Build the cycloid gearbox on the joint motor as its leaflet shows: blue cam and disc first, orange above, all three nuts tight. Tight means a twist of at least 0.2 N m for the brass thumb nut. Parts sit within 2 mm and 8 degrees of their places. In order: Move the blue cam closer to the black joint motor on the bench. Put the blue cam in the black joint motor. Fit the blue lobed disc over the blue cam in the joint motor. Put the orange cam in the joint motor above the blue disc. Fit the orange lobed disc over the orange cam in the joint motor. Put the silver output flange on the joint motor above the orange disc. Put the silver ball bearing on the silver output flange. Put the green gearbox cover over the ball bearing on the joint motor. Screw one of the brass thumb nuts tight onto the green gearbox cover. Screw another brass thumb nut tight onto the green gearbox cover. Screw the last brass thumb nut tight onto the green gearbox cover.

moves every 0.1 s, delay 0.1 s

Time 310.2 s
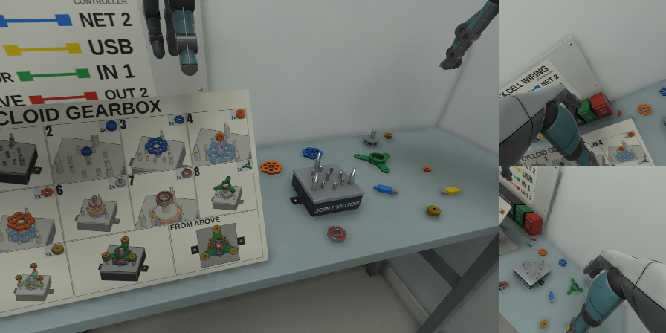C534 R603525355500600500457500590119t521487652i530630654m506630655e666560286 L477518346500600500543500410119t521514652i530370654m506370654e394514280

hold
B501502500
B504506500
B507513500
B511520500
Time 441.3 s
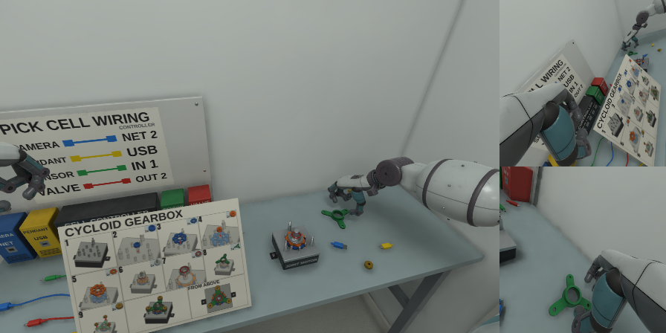C534 R590666422500600499444500583035t523520640i523596641m509555592e653582303 L391584339500600500459500409008t524462633i526421636m509446593e340541210

R495516500
R498510500501500500500
R499508500
R500506500
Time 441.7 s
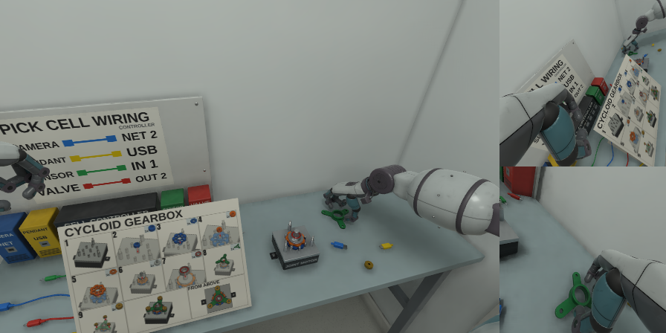C534 R588672422500600500443500582035t523520640i523596641m509555592e652587303 L391584339500600500459500409008t524462633i526421636m509446593e340541210

R500504500
hold
hold
hold
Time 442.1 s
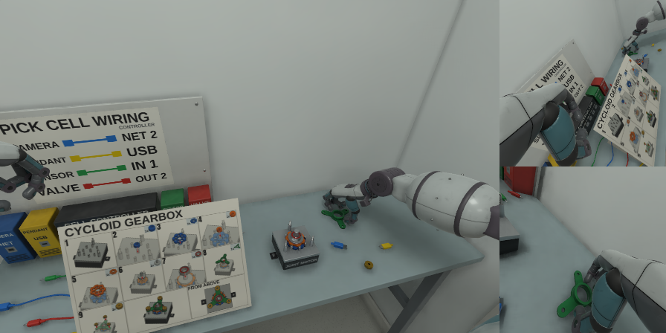C534 R588673422500600500443500582034t523521639i523596641m509555592e652587303 L391584339500600500459500409008t524462633i526421636m509446593e340541210

Rt501502497i501498497
Rt501505494i501495494
hold
Ri501496497
Rt500502499i500497499
Ri501495499
Rt500502500i501495500
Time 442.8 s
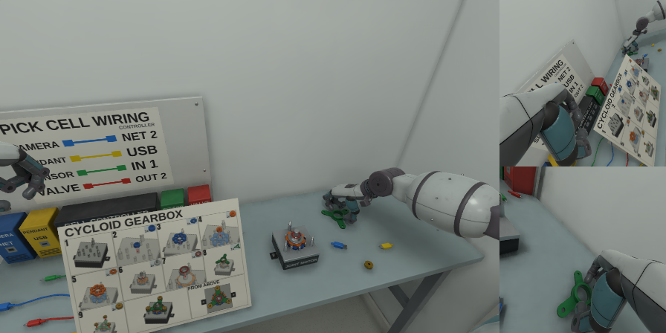C534 R588673422500600500443500582026t524526634i525589635m509555592e652587303 L391584339500600500459500409008t524462633i526421636m509446593e340541210

Rt500503499i500495500
Rt500505499i500495500
Rt500501499i500499499
Rt501504499i501497499m500500498
Rt501505498i501496498m500499496
Rt501506498i501494498
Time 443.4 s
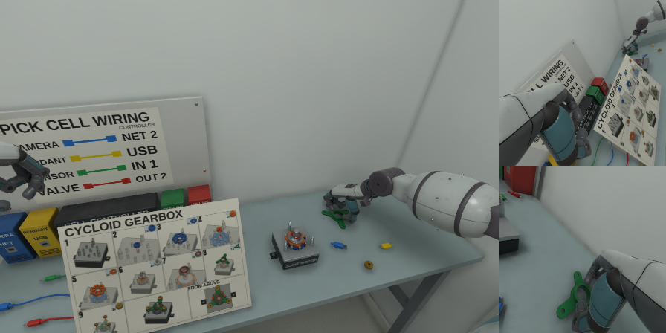C534 R588673422500600500443500582023t524527634i525586635m509555591e652587303 L391584339500600500459500409008t524462633i526421636m509446593e340541210

Rm500500496
Rt500506498i501492498m500500496
Rm500500496
hold
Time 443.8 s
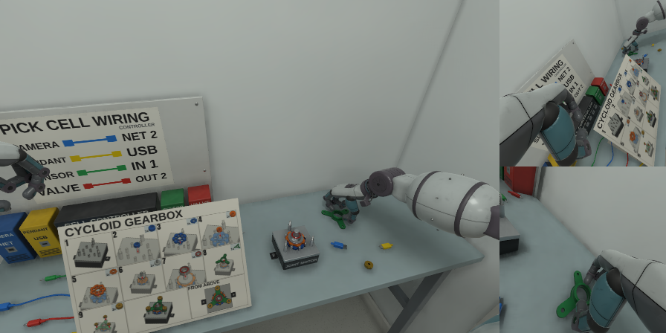C534 R588673422500600500443500582022t524528634i525586635m509554586e652587303 L391584339500600500459500409008t524462633i526421636m509446593e340541210

R500499500t500507498i501492497m500500496
R500492501
R500481501500499500500m500500496
R500467501500493500500
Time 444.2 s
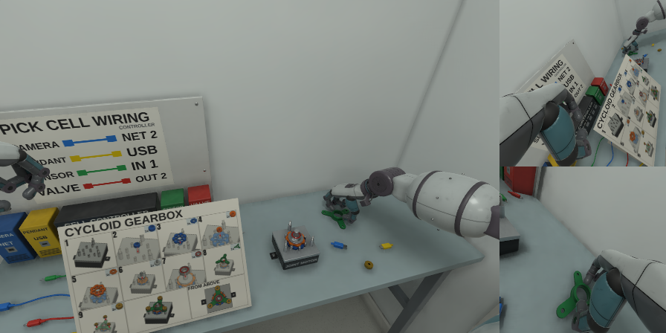C534 R588671422500600500443500582022t524528634i525586635m509554582e652585303 L391584339500600500459500409008t524462633i526421636m509446593e340541210

R499458499500485500500m500501498
R493448495500478500500
R485444488499474500500
R471454476499473501500
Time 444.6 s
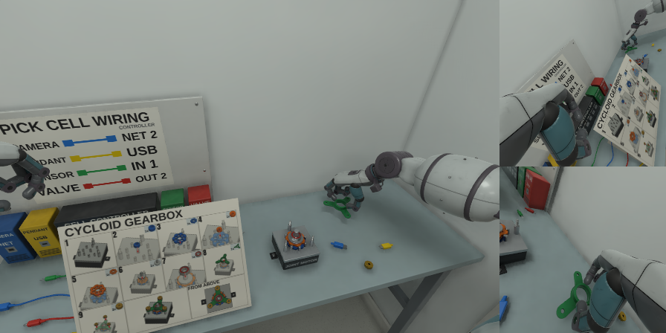C534 R587654420501600501426500567023t524528634i525586635m509555579e654577305 L391584339500600500459500409008t524462633i526421636m509446593e340541210

R458471465499472501500
R450486458499472500500
R448491457499472500500e493512506
R446493455498471501500e490516508
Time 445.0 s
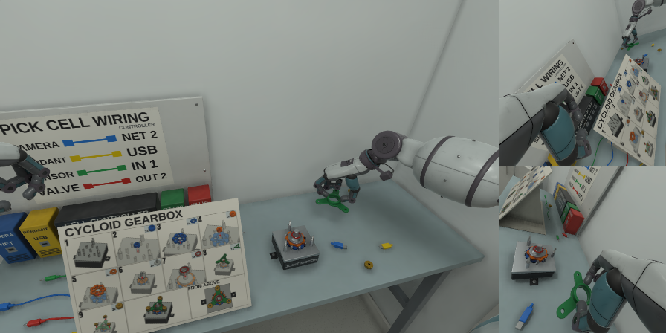C534 R570642407501600501406500534023t524528634i525586635m509555579e653578306 L391584339500600500459500409008t524462633i526421636m509446593e340541210

R446495453498471501500e487522510
R447497456499473500500e482528512
R451503461499474500500e478532514
R462506473499479501500
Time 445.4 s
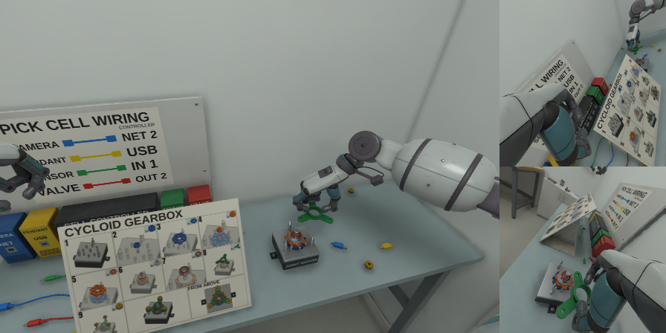C534 R549641388501600501400501496023t524528634i525586635m509555579e647587310 L391585339500600500459500409008t524462633i526421636m509446593e340541210

R475513482498484501500
R486515492498491500500
R494514498499495500500
R499512500
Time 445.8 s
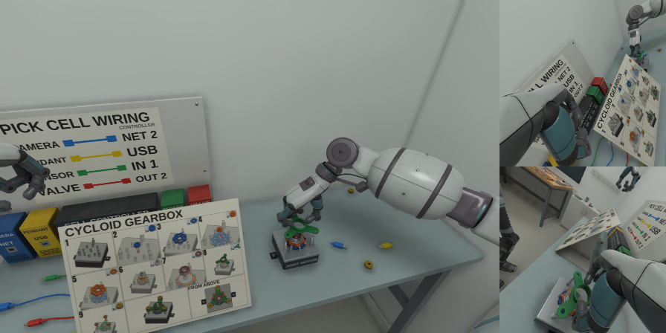C534 R540645382500600500403500477023t524528634i525586635m509555579e642595313 L391585339500600500459500409008t524462633i526421636m509446593e340541210

R500509500
hold
hold
R500500501
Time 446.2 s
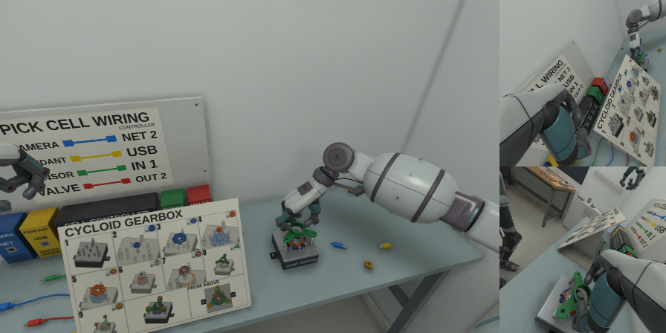C534 R540649382500600500403500476023t524528634i525586635m509555579e641596313 L391585339500600500459500409008t524462633i526421636m509446593e340541210

hold
hold
R498500500498499499500
R497501499496499499500
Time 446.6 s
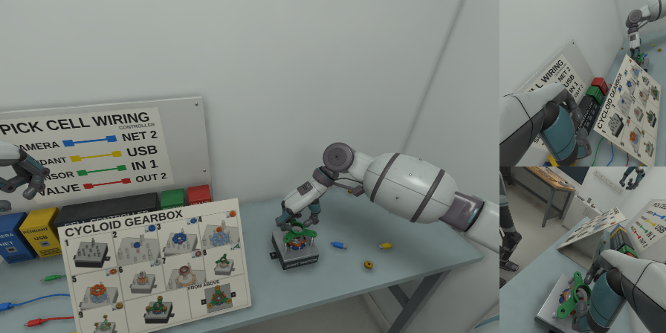C534 R540649383500600500403500476023t524528634i525586635m509555579e640596313 L391585339500600500459500409008t524462633i526421636m509446593e340541210

R497503500
R499506500
R500506500
R500506499
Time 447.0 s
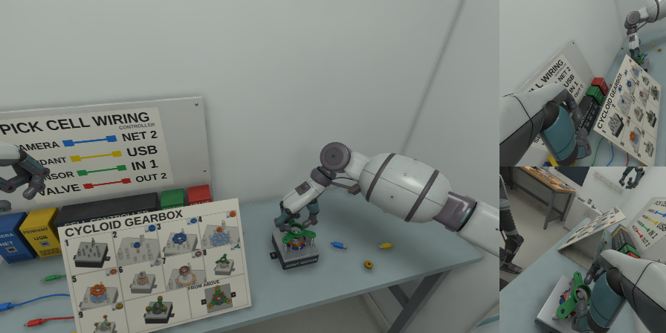C534 R539650382501600496403500475023t524528634i525586635m509555579e639598314 L391585339500600500459500409008t524462633i526421636m509446593e340541210

R500500499
hold
hold
hold
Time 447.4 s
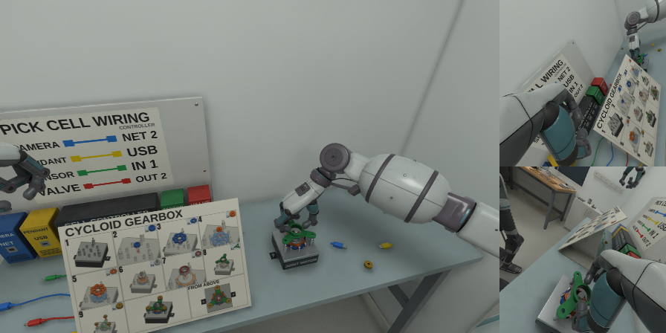C534 R539650382501600496403500475023t524528634i525586635m509555579e639598314 L391585339500600500459500409008t524462633i526421636m509446593e340541210

hold
hold
R500499500
hold
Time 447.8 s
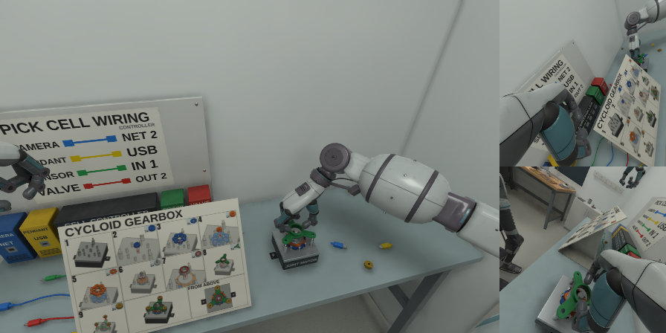C534 R539650382501600496403500475023t524528634i525586635m509555579e639598314 L391585339500600500459500409008t524462633i526421636m509446593e340541210

R501499500
hold
R500499499
hold
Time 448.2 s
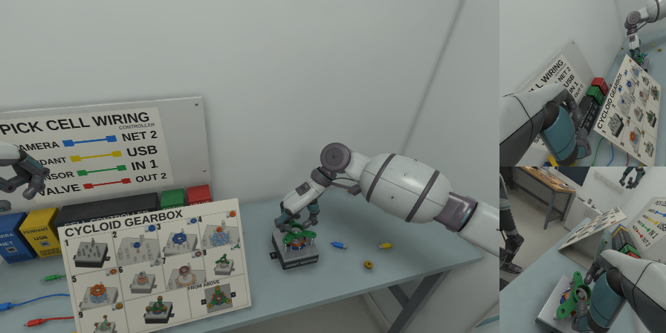C534 R539650382501600496403500475023t524528634i525586635m509555579e639598314 L391585339500600500459500409008t524462633i526421636m509446593e340541210

R500499500
hold
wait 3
R500500500501500500500
R500502500
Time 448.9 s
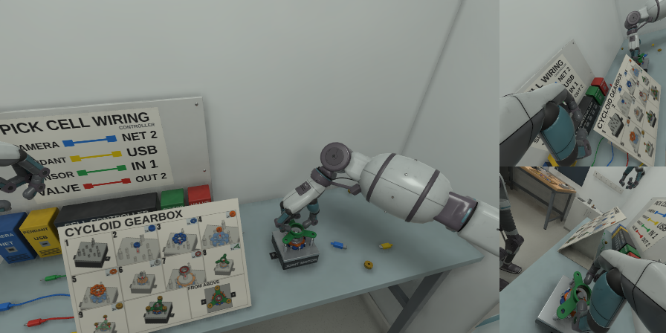C534 R539649382501600497403500475023t524528634i525586635m509555579e639597314 L391585339500600500459500409008t524462633i526421636m509446593e340541210

R500504500
R500506500
R500506500
R500500500
